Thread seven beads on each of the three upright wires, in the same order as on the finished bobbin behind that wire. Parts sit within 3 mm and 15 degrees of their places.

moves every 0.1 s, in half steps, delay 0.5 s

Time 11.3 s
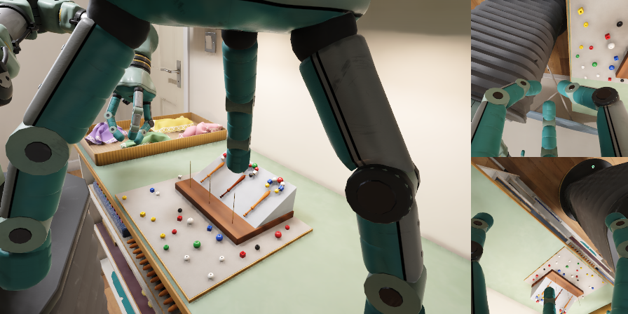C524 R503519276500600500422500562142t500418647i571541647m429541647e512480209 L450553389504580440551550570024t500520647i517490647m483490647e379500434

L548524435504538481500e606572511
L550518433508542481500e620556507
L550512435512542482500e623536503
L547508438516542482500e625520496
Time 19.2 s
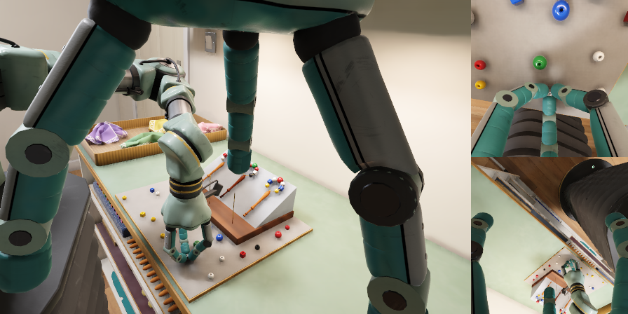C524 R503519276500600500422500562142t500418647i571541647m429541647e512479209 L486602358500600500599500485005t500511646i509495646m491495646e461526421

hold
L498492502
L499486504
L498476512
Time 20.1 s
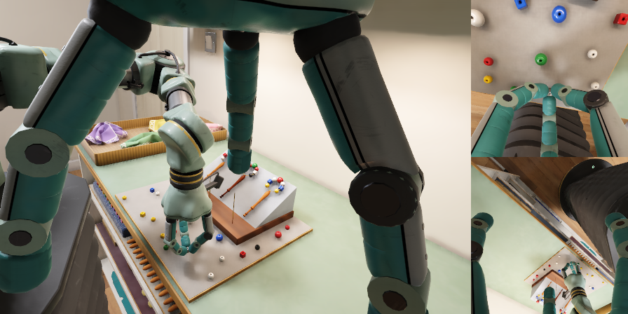C524 R503519276500600500422500562142t500418647i571541647m429541647e512479209 L486597358500600500599500485005t500511646i509495646m491495646e460521422

L494414561
L491424574
L489442588
L486462599
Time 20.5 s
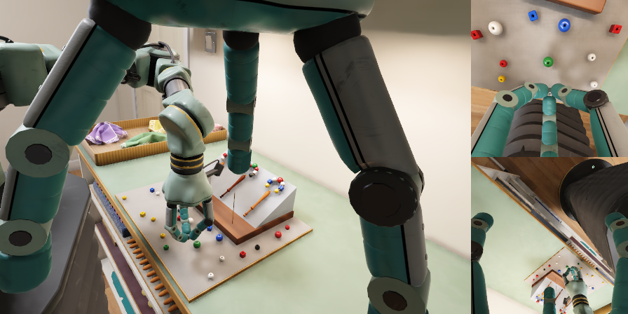C524 R503519276500600500422500562142t500418647i571541647m429541647e512480209 L486591362500600500599500485005t500511646i509495646m491495646e456517424

L481482607
L480494611
L482498611i493502497m506505496
L484498611
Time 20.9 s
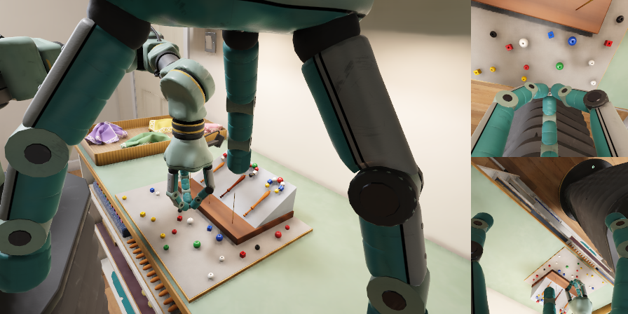C524 R503519276500600500422500562142t500418647i571541647m429541647e512480209 L485578372500600500599500485005t500511646i509495646m491495646e446508430

L484498609
L483498605
L484500599
L485500591
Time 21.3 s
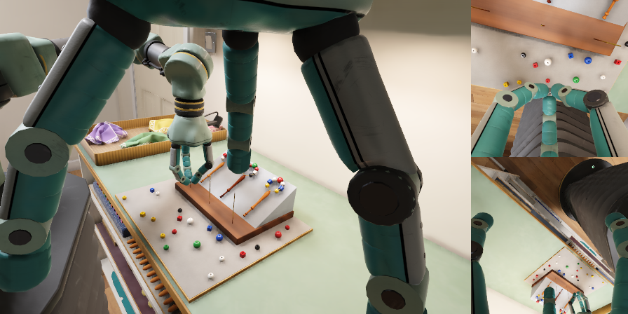C524 R503519276500600500422500562142t500418647i571541647m429541647e512480209 L482574391500600499599500485005t500511646i509495646m491495646e427507437

L489500574t500495497i495504497m507503497
L491500558
L495500539
L497498527
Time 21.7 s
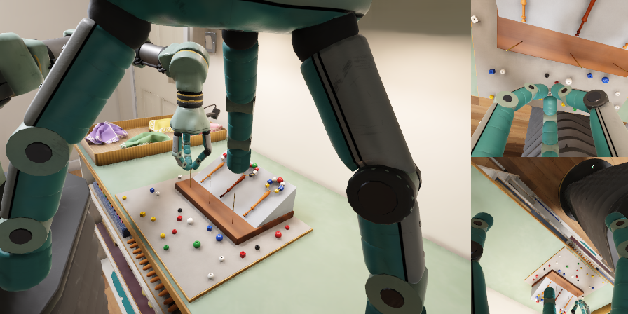C524 R503519276500600500422500562142t500418647i571541647m429541647e512480209 L480574409500600499599500485005t500511646i508494646m491496646e415509439

hold
hold
hold
hold
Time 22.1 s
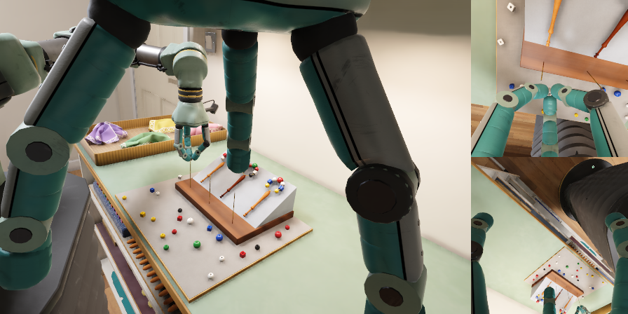C524 R503519276500600500422500562142t500418647i571541647m429541647e512480209 L479574421500600499599500485005t500511646i509495646m491495647e410511439

hold
hold
hold
L499496496
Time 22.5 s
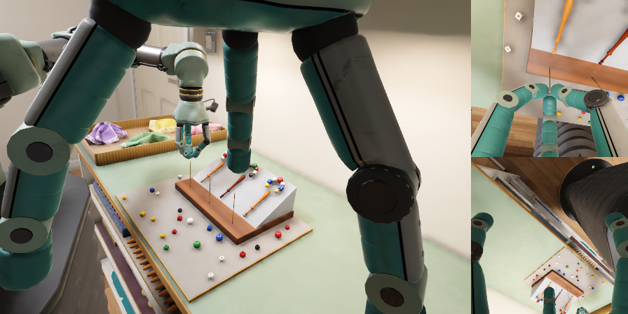C524 R503519276500600500422500562142t500418647i571541647m429541647e512480209 L479574424500600500599500485005t500510646i509495646m491495647e410511439

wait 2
L498498496
L497500494
L495502493
L495504493
L495504493
hold
L498500496
Lt500496499i494503497m508504496e506492499
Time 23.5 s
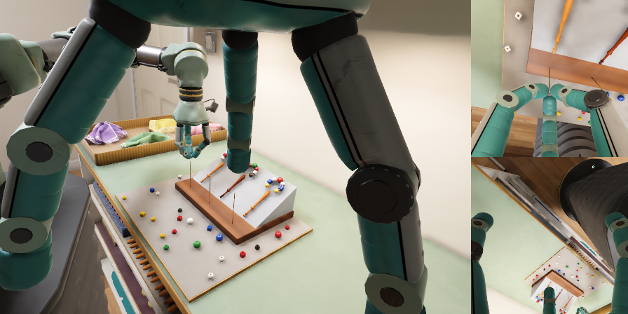C524 R503519276500600500422500562142t500418647i571541647m429541647e512480209 L478575423500600500599500485005t500510646i509495646m491495647e410511439

hold
hold
hold
hold
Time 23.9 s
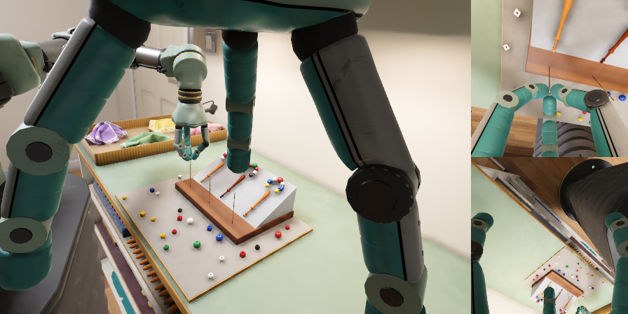C524 R503519276500600500422500562142t500418647i571541647m429541647e512480209 L478576422500600500599500485005t500510646i509495646m491495647e410511439

L499498496
L499500496
L499504496
L498506496
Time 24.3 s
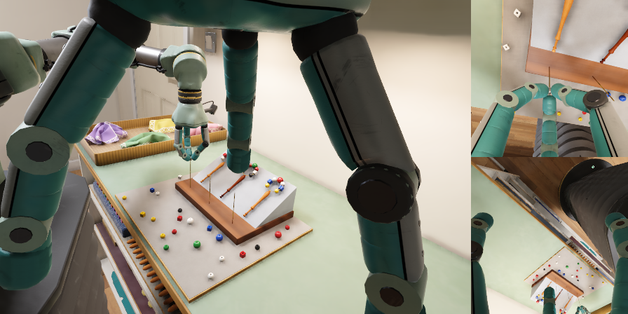C524 R503519276500600500422500562142t500418647i571541647m429541647e512479209 L478576422500600500599500485005t500511646i509495646m492495646e410510439

L498508496
L496510499t500495497m506504496
L496512499
L496514499
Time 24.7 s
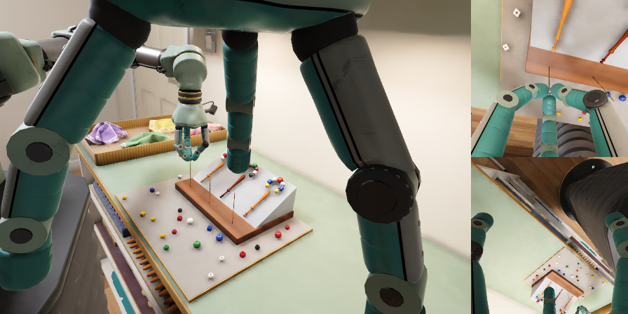C524 R503519276500600500422500562142t500418647i571541647m429541647e512479209 L478576422500600500599500485005t500511647i509495646m492495646e410510439

L498512498t500498499i494503497m503502499
L500508500m503502499
Li498502499m501501500
Li497503498m502501499
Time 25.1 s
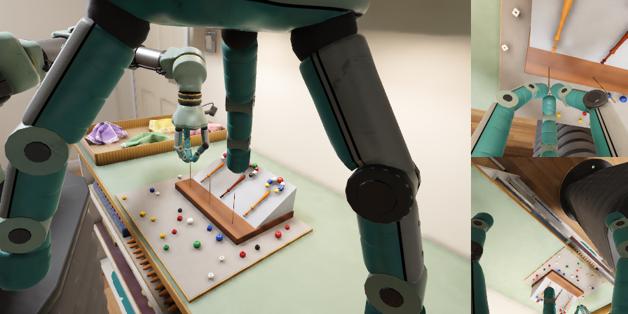C524 R503519276500600500422500562142t500418647i571541647m429541647e512479209 L478577422500600500599500485001t500509645i508496646m494496645e410511439

Lt500498499i497504498
hold
Li498504498m503502498
hold
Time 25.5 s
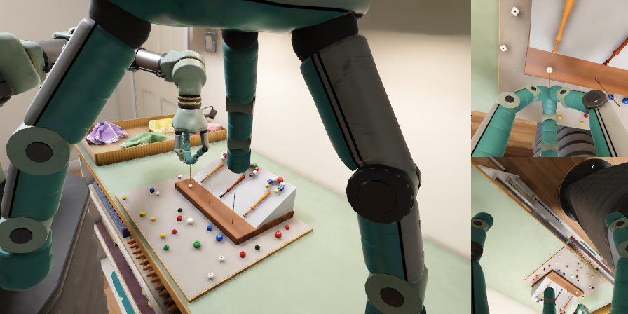C524 R503519276500600500422500562142t500418647i571541647m429541647e512479209 L478579422500600500599500485000t500508645i505496645m496497644e410511439

Lt500499500i499502499m502501499
Lt500500501i499500500m500500501
Lt500502500i501499500m499499500
Lt500503500i502499500m497499500
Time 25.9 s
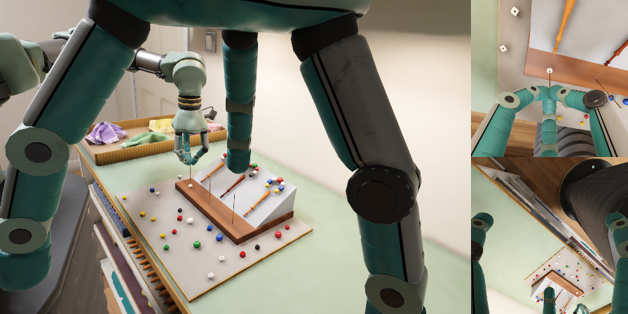C524 R503519276500600500422500562142t500418647i571541647m429541647e512479209 L478580422500600500599500485000t500508645i505496645m495497645e410512439

Lt500504499i504498500m496498499
Lt500508500i508496500m491495500
Lt500507501i508496501m491495501
Li507497502m493496502
Lt500503501i505498501
Li503499501m498499501
hold
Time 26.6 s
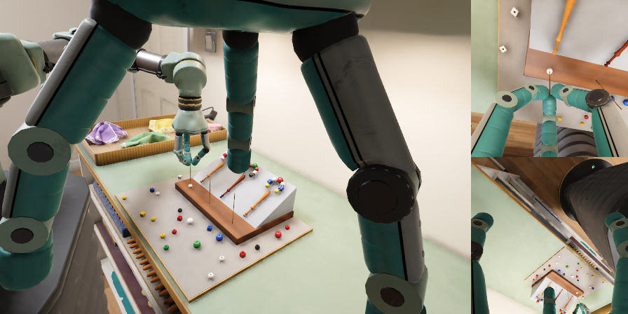C524 R503519276500600500422500562142t500418647i571541647m429541647e512479209 L478580423500600500599500485007t500513645i509493645m491495644e410512439

hold
L500494498
L499490496
L499480496
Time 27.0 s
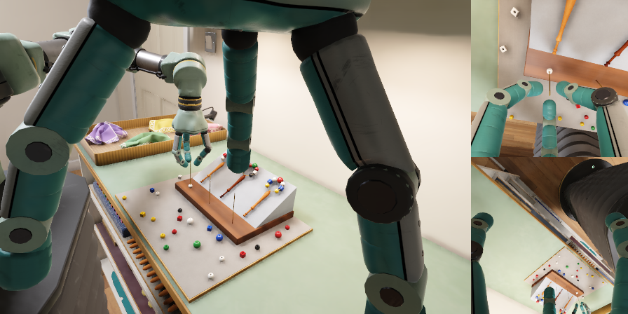C524 R503519276500600500422500562142t500418647i571541647m429541647e512479209 L478580423500600500599500485021t500519646i516490646m485491646e410512439

L499470496500498500500
L499458496500494500500
L497452490500488500500
L496458472500478500500
L498472452500468500500
L497488432500460500500
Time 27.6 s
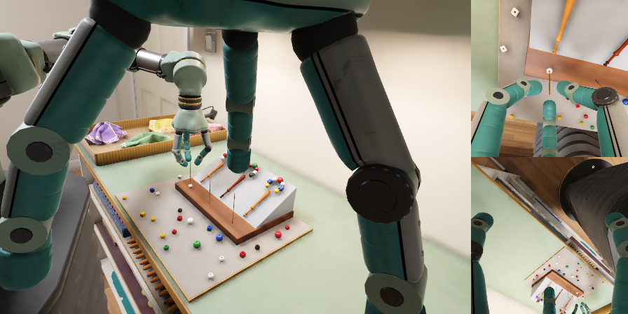C524 R503519276500600500422500562142t500418647i571541647m429541647e512479209 L478578422500600500599500485022t500519646i516490646m484491646e410511439

L498502422500456502500
L495508416500456500500
L495512416500456500500
L493516414500454500500
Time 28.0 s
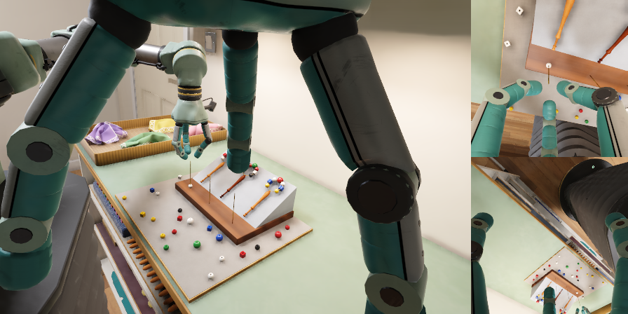C524 R503519276500600500422500562142t500418647i571541647m429541647e512479209 L478572420500600500600500493022t500519646i516490646m484491646e410509439

L493520416500454500500e550502494
L492532422500454500500
L494544434500454500500
L496560454498454500500
